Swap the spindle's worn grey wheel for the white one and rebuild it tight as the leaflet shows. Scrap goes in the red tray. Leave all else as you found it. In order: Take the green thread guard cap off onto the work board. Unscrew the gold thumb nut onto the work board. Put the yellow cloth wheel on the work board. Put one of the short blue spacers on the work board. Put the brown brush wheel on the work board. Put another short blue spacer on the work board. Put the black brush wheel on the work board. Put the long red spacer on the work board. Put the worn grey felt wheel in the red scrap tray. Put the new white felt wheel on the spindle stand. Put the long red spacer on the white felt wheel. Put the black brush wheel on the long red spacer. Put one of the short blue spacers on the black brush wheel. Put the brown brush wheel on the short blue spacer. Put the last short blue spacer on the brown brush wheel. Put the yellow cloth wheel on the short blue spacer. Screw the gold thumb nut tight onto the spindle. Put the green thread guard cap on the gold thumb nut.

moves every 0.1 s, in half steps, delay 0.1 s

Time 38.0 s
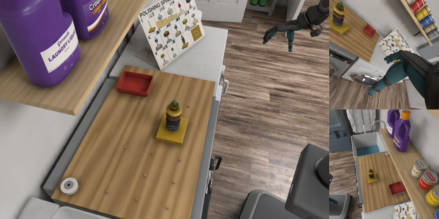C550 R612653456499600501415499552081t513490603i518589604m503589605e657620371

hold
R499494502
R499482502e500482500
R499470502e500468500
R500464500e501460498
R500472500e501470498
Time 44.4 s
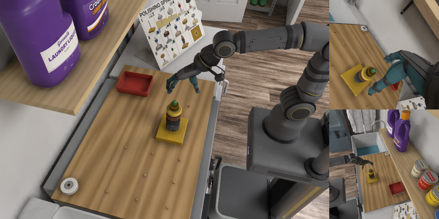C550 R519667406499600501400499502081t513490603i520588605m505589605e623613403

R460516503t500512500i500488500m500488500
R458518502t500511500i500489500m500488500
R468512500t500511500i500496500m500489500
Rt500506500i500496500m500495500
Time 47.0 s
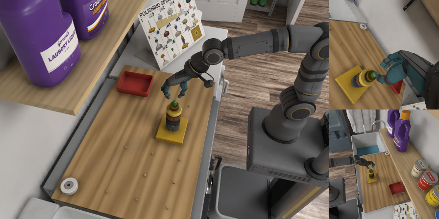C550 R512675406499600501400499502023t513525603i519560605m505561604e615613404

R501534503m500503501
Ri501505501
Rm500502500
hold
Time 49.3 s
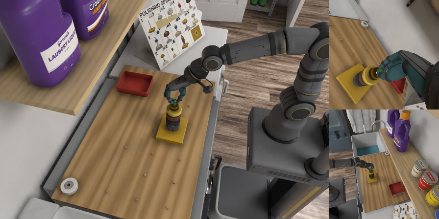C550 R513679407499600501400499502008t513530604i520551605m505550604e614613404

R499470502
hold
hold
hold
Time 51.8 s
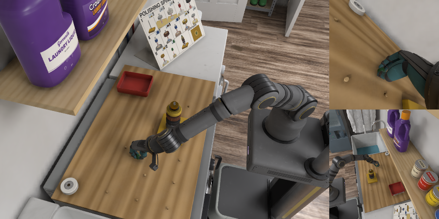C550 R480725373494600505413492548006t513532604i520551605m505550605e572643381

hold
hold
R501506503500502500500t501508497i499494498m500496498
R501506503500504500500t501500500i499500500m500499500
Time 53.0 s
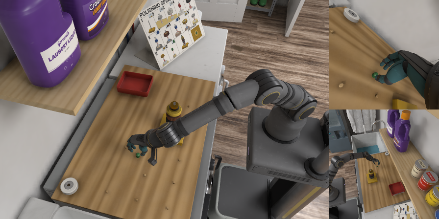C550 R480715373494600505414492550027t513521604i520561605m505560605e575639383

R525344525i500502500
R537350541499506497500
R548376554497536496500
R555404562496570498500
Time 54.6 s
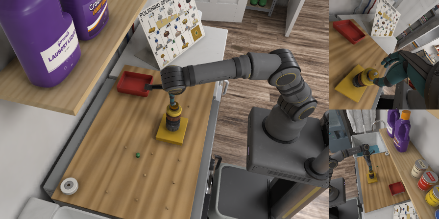C550 R513676404501600501530499596043t513512604i520567605m506567605e585626390

R501500503
hold
R499504502
R499520502
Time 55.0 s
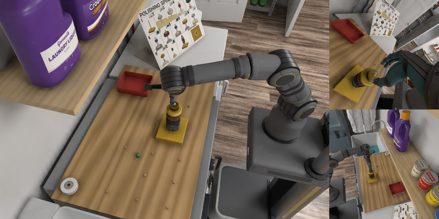C550 R514676404502600501531498595043t513512604i520567605m506567605e585627390

R500540500
R500556500
R501558498
R503542499
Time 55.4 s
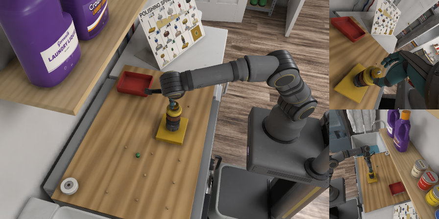C550 R514682404502600501531498595043t513512604i520567605m506567605e584627390

R502524501
hold
hold
hold
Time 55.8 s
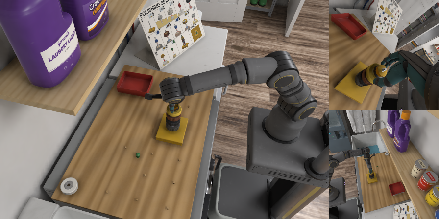C550 R514687404502600501531498595043t513512604i520567605m506567605e584628389

hold
R501498503t500504500i500497500m500498500
R500496504t500509500i500492500m500492500
Rt500513500i500488500m500489500
R501498503499498502500t500505500i500494500m500494500
R504498502500484500500t500508498i500497499m500497499
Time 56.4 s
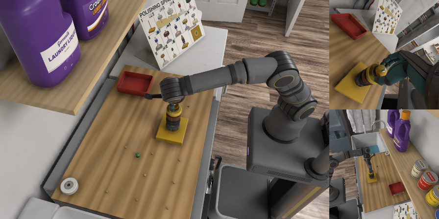C550 R514686404502600501531498595029t513519605i520560605m506561605e584628389

R504500502500470500500t502520494i499492498m499493497
R505498503500458500500t503531488i498486496m499487495
R505498503500456500500t503531488i498485496m499487495
R505498503500466500500t502532487i498483495m500486495
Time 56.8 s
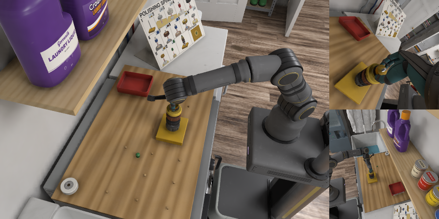C550 R514686404501600501522498598025t514521604i520559605m505559604e587625390

hold
hold
Rt498531486
hold
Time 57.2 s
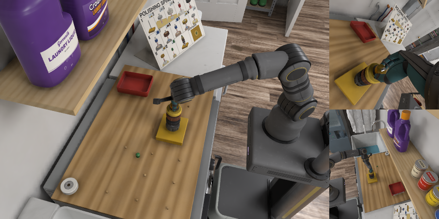C550 R515686405501600502505498600023t517522604i520559605m505556604e591623391

hold
R502498505500484500500
R502498505500472500500
R502498505500472500500
Rt496531486i498482494m500489495
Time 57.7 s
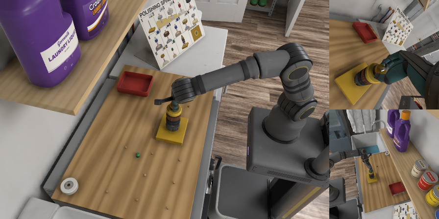C550 R515686405501600502499498600023t517522604i520559605m505556604e592622392

hold
hold
hold
R500498504500484500500t494531486m500490496
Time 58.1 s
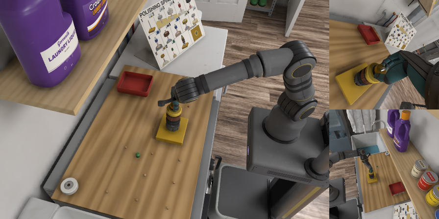C550 R515686405501600502491498600023t518522604i519559605m505555604e594621392

R500498504500472500500
R500498504500472500500
R498498504500480500500t492531486
hold
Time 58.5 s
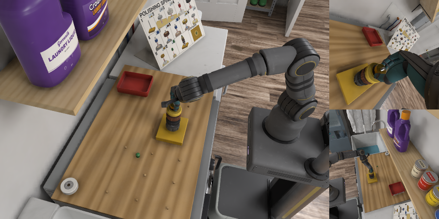C550 R515686405501600502481498598023t517522604i519560605m505555604e596619393

hold
hold
R500498504
R500498504499496502500
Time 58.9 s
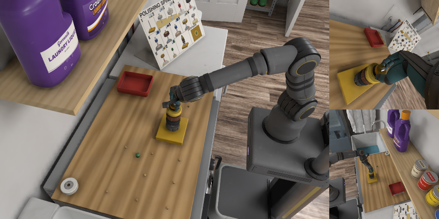C550 R515686405501600502478498598023t513522604i519559605m505556604e596619393

R500498504499484502500
R502498505500472500500
R502498505500472500500
Rt501529488i499483495m500487495
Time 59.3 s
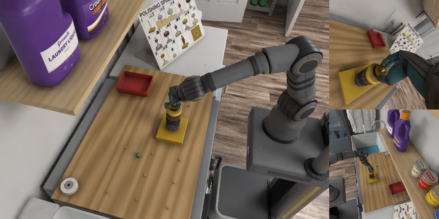C550 R514686405500600502470498595022t507523603i520558605m506558605e598618394

hold
Rt506528488i498484495
hold
Rt509528489m498486495
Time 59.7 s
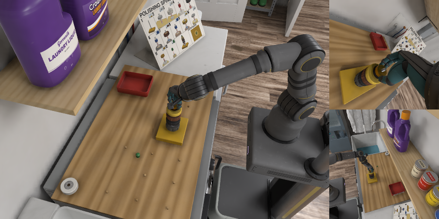C550 R514686405500600502464498593021t504524603i522557605m507558605e599617395

R503496504498498499500t507522493i497489497m498489496
R500494504498490499500t502508498i499496499m500496499
R496492503498474499500t499500500i500501500m501501500
R496494503500436500500i500500499
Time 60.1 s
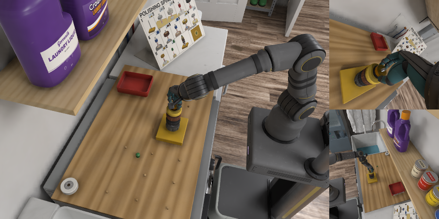C550 R514686406500600502462499592023t506522603i522558605m506558605e600617395

R497494501500398500500i500499500
R499496502500378500500i500499500
R502498501500376500500t508504500i498501500m499500500
R502498501499382502500t508510499i497497499m499496499
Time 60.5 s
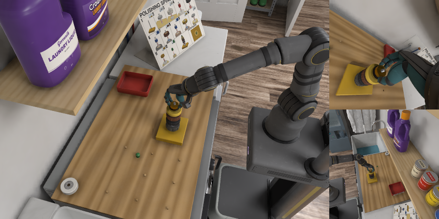C550 R514686406501600501421500562026t505521604i522559605m507559605e607615400

R501498503499390502500t507515497i497493499m499493498
R499498502499396502500t502514497
R497498501501398503500t500510498m500494499
R497498501501394503500t499511497i499491498m500494498
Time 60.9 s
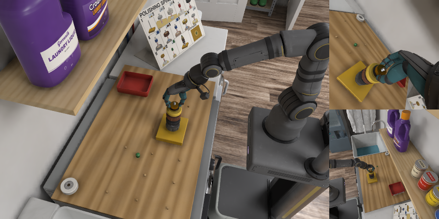C550 R513686407501600501400501507025t510523604i520561606m505559605e613613403

R497498501498388504500t500513497m500493498
R498498499498376504500t500515496i499490498m500492498
R498498499496362503500
R498498499496354503500t500514496
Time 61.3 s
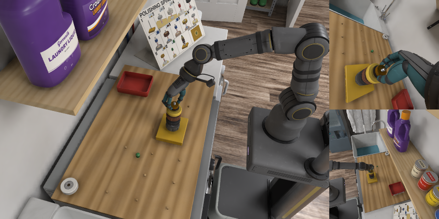C550 R512686407500600501415501448024t508523604i521560605m505559605e607615405

R497498501496348503500t501513497i499494499m500493498
R499500502497348501500t502510497i499496499m500495498
R499500502497346501500t503508498i499498499m500497499
R502500501498348499500t504506499m500498499
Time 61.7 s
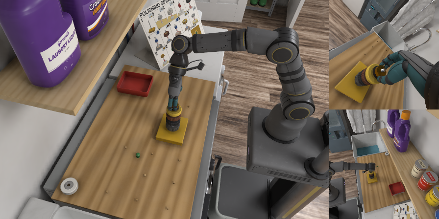C550 R511686406498600500479499402025t506521604i521559605m505558605e590622409

R502498501498348499500t503507499
R504498502499382497500t501512497i499495499m500496499
R504498502501426498500t500517495i499492498m500493498
R504498502501466498500t500517495
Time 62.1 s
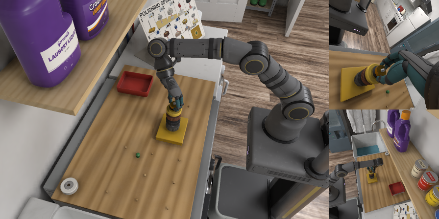C550 R511686405499600498552498415025t508521604i521559605m505559605e574636412

Rt500513497i499494499m500495498
Rt501511498i499496500
Rt501512497i499495499
Rt502510498i500496499m500496499
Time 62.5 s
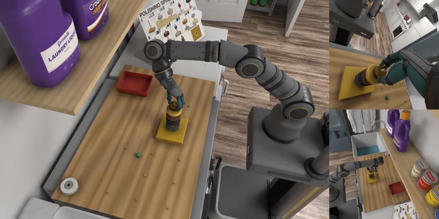C550 R511686404500600498560498420025t506521604i521558605m505559605e571639412

R502498501500502500500t501505499i500498499m500498499
R502498501500506500500t501500500i500501500m500501500
R501498503500528500500t500499500m500501500
R501498503500556500500t500498500i500502500m500502500e534460496
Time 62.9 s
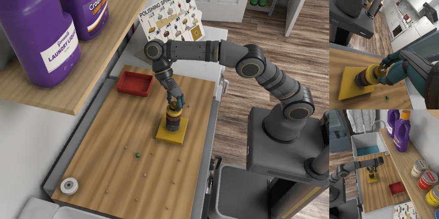C550 R511686404500600498558499419027t506520604i521559605m505560605e571639412

R501498503500588500500t500498500i500503500m500502500
R502498501500612500500t500496500i500504500m500504500
R502498501500628500500t503492500i499507500m500507500
R501498503500636500500t505493500i499505500m500505500
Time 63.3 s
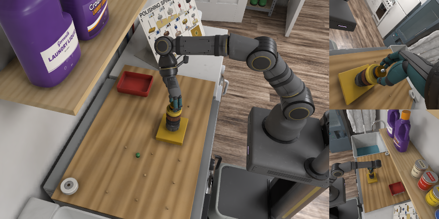C550 R511686405500600499515499401033t506517604i521563605m505563605e578631411

R501498503499640502500t506495500
R501498503499640502500
R502498501499640502500
R501500503500640500500
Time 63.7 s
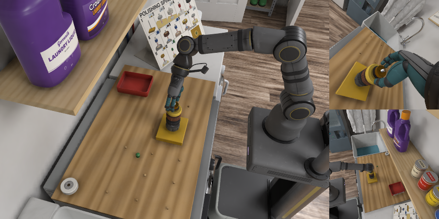C550 R511686406499600500443499418043t511512604i520567605m505567605e595619408

R501500503500632500500t501500500
R501498503501618503500
R500496500501608503500
R498496499501600503500
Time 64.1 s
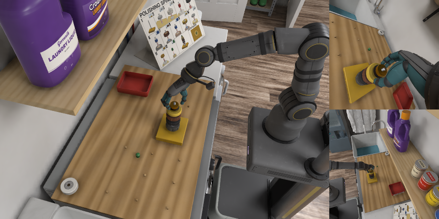C550 R513686407501600501403501475043t512512604i520567605m505567605e609614404

R496496498501598503500
R494496499503598504500
R495496502503610504500
R494496503503622504500
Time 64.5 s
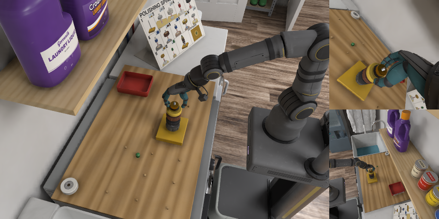C550 R514686406501600500404501528043t512512604i520567605m505567605e613613403

R494496503505634503500
R495496504505640503500
R496496503506642501500
R499496502504642500500
